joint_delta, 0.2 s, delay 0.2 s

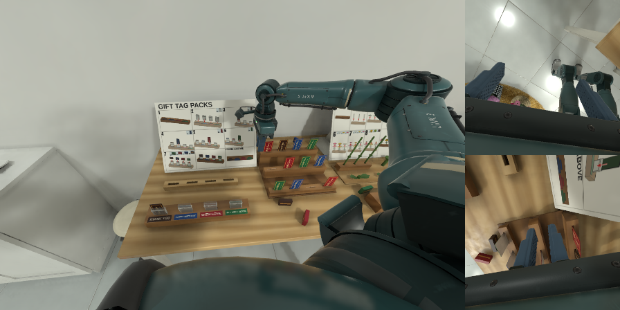R joints 104 63 -110 96 -85 81 -36, 469 -356 152, 0 0 -100, 92 -38 0, 19. L joints 85 84 -75 120 95 -99 36, 352 378 213, 0 0 -100, 0 -100 0, 110. Torso joints 377. Base. Head -28 42. Camera 103 -39 532, 65 -35 -67, -47 -88 0

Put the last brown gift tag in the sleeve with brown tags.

R498548499400501513356500 L496501497501497505500500 T503 B500500500
